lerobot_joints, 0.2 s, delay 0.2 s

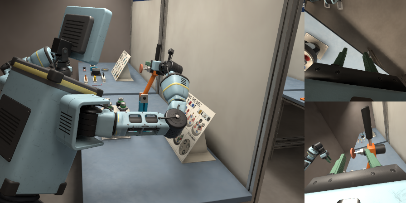R joints 107 36 -49 89 -68 44 -18, 622 -73 445, 37 93 -7, 91 -38 -15, 60. L joints 129 81 -76 116 -77 111 -150, 388 424 255, 1 -1 -100, 13 99 -1, 48. Torso joints 392. Base. Camera -477 -1002 719, 73 61 -32, 65 -75 6
{"right_j1.pos": 107.4, "right_j2.pos": 36.3, "right_j3.pos": -48.6, "right_j4.pos": 89.1, "right_j5.pos": -68.3, "right_j6.pos": 43.9, "right_j7.pos": -17.6, "right_grip.pos": 54, "left_j1.pos": 129.1, "left_j2.pos": 81.1, "left_j3.pos": -76.3, "left_j4.pos": 116.1, "left_j5.pos": -76.8, "left_j6.pos": 110.7, "left_j7.pos": -149.7, "left_grip.pos": 44, "t1.pos": 392.0, "forward.pos": 0.0, "left.pos": 0.0, "turn_left.pos": 0.0}

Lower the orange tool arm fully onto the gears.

{"right_j1.pos": 102.2, "right_j2.pos": 26.3, "right_j3.pos": -35.2, "right_j4.pos": 72.5, "right_j5.pos": -56.0, "right_j6.pos": 49.0, "right_j7.pos": -44.2, "right_grip.pos": 54, "left_j1.pos": 129.1, "left_j2.pos": 81.1, "left_j3.pos": -76.3, "left_j4.pos": 116.0, "left_j5.pos": -76.8, "left_j6.pos": 110.7, "left_j7.pos": -149.7, "left_grip.pos": 44, "t1.pos": 392.0, "forward.pos": 0.0, "left.pos": 0.1, "turn_left.pos": 0.0}
